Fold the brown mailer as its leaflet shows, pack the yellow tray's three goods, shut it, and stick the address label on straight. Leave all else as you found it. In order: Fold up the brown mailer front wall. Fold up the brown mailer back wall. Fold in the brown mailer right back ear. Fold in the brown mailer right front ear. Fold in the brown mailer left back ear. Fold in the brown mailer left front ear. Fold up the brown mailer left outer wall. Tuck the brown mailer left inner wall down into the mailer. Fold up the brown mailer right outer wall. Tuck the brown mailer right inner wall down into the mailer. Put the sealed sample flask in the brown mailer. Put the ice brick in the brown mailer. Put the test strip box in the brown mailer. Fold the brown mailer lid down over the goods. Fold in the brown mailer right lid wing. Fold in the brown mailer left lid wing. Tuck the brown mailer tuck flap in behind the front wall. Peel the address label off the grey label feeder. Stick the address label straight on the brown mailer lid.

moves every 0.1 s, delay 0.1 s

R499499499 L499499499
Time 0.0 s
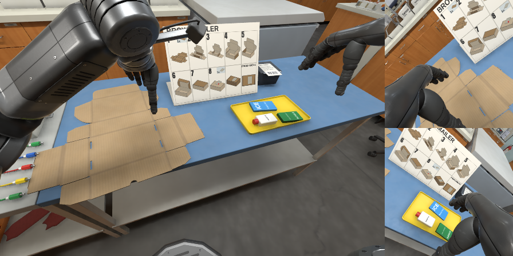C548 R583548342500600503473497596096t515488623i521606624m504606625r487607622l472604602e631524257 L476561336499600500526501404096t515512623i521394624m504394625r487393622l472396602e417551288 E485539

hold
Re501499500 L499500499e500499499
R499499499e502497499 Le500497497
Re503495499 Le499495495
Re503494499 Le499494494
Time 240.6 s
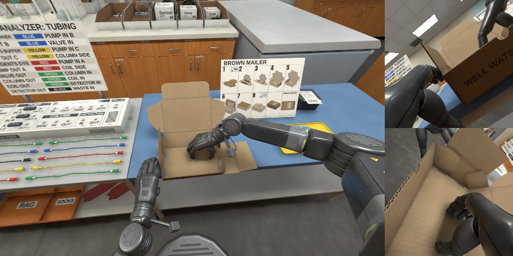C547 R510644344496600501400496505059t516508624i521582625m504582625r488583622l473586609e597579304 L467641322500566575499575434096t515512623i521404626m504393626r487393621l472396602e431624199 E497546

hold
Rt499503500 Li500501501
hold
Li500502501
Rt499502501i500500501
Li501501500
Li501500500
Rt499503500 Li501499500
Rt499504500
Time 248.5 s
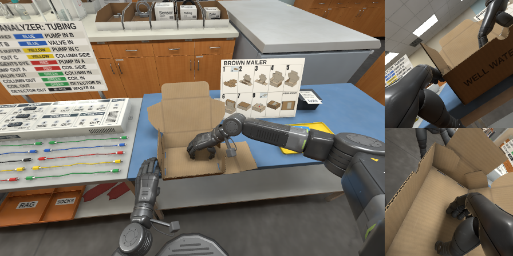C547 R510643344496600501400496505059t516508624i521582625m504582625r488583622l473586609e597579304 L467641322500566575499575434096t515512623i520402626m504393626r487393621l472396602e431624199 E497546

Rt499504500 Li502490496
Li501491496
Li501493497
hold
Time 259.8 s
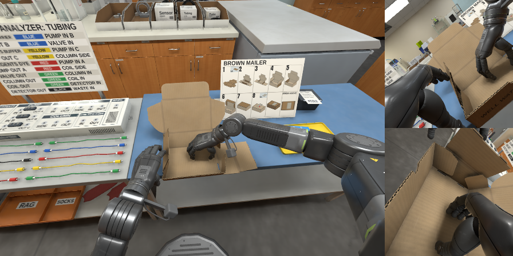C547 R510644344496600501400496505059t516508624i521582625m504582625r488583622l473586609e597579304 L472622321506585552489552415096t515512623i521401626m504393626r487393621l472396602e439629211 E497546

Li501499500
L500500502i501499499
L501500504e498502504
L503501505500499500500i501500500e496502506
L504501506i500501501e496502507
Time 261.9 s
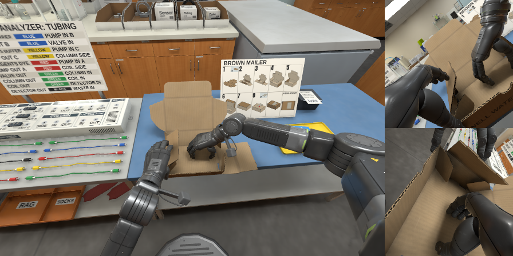C547 R510644344496600501400496505060t515507623i520582625m504582625r488583622l473586609e597579304 L478625328504586551492552415096t515513623i521402626m504393626r487393621l472396602e436632223 E497546

Ri501500500 L503504506499500500500i501503501e495500508
R502512498
Rt501505500i500499500
Rt501506500
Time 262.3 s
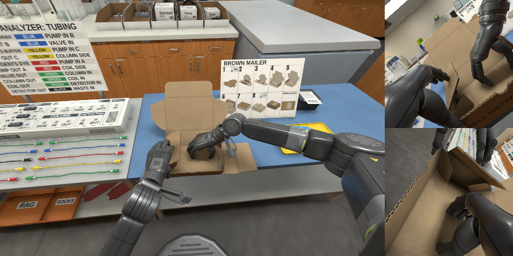C547 R510644344496600501400496505060t514507624i521582625m504582625r488583622l473586609e597579304 L479626329505586551492551414096t515511623i521403627m504393626r487393621l472396602e434632226 E497546

Ri500498500m500499500
Li500501500
hold
Ri500499500 Lt502494502i501500500
Rt501505501 Lt502495502i501499500
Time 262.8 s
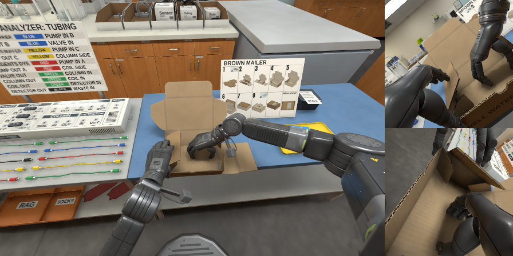C547 R510644344496600501400496505060t514507624i521582625m503582625r488583622l473586609e597579304 L479626329505586551492551414096t516510624i521403626m504393626r487393621l472396602e434632226 E497546

hold
Rm501500501 Lt502496501
hold
Lt501498501i500499500
Rt501506500
Ri500499500
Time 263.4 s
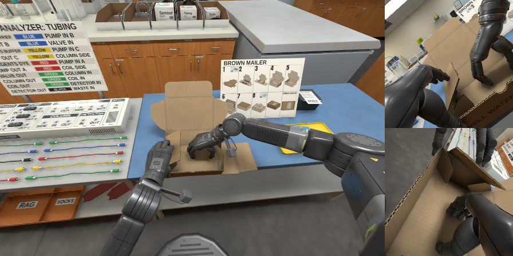C547 R510644344496600502400496505060t514508624i521582625m504582625r488583622l473586609e597579304 L479626329504586551492551414096t516510624i520402626m504393626r487393621l472396602e434632226 E497546

Lt500498501i501499500
Rt501505500 Li501498499
Lt500498501
Rt501504500 Lt500498501i501497499
Ri501500500 Lt500499500i502495498
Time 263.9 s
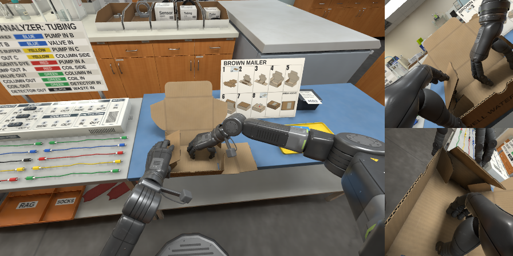C547 R510644344496600502400496505060t514508624i521582625m504582625r488583622l473586609e597579304 L479626329504586551492551414096t516511623i520402626m504393626r487393621l472396602e434632226 E497546

Rt501503501 Li502494498
Ri500501500 L498502502i502493497e494500503
L497502502i502492497e489499504
Rm500501500 L496503501i502491497
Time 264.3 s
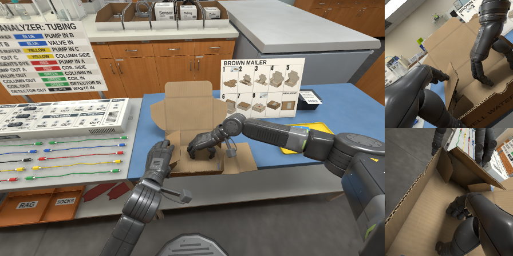C547 R510644344496600502400496505060t514507624i521582625m504582625r488583622l473586609e597579304 L479626329505586551492551414096t516511623i521400626m504393626r487393621l472396602e434632226 E497546

L495503501t499500500i502492497
Rt501505500i500499500m499500500 L495503501i501493497
Rt501506500i500498500 L496502502
Rt501507500 L496503502t499501500
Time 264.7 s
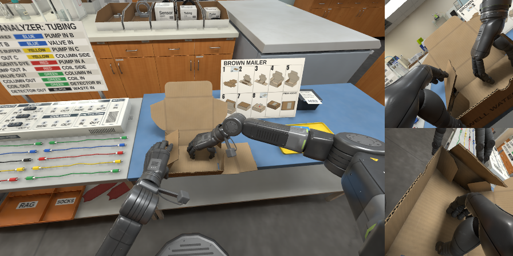C547 R510644344497600502400497505060t514508624i521582625m504582625r488583622l473586609e597579304 L477627329505586551492551414096t516511623i522393624m504393626r487393621l472396602e430631226 E497546

Rt501506500 L496503502
hold
Rm501500500 Li500498499
Rt501505500i500499500 Li500499500
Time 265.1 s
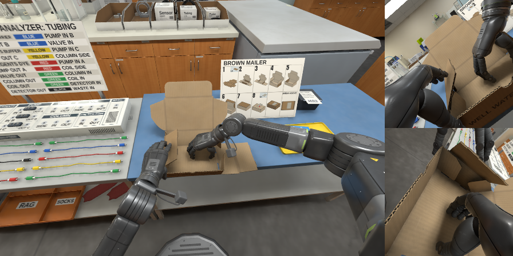C547 R510644344496600502400496504060t514508624i521582625m503582625r488583622l473586609e597579304 L476627329505586551492551415096t515513623i522392623m504393626r487393621l472396602e429631225 E497546

hold
Rt501504501 Li500501500
Rt501503501
Ri500500501 Lt500499500i500503501
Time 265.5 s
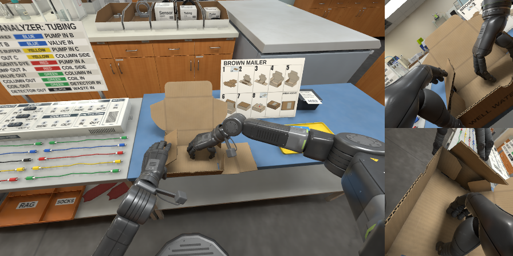C547 R510644344496600501400496505060t514508624i521582625m504582625r488583622l473586609e597579304 L476627329505586551492551414096t515513623i521391623m504393626r487393621l472396602e429631225 E497546

Li501504502
Rt501505500i500499500
Li501505502
R502513498 Li500505502
